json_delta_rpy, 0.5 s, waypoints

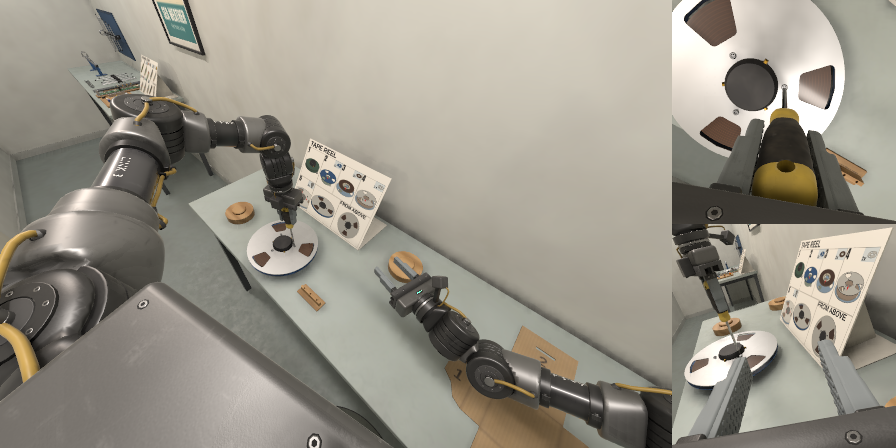R 497 97 210, 50 86 -9, 87 -50 0, 55. L 526 457 189, 0 -1 -100, 9 -100 1, 33. Base. Head 30 46. Camera 120 41 744, 60 35 -72, 50 -87 0

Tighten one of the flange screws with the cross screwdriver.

{"right": {"position": {"x": 0.4, "y": -0.2, "z": 0.7}, "rotation": {"roll": 0.1, "pitch": 0.0, "yaw": -0.1}}, "left": {"position": {"x": 0.1, "y": -2.9, "z": 1.1}, "rotation": {"roll": 0.1, "pitch": 0.1, "yaw": 61.6}, "grip": 0.00}}
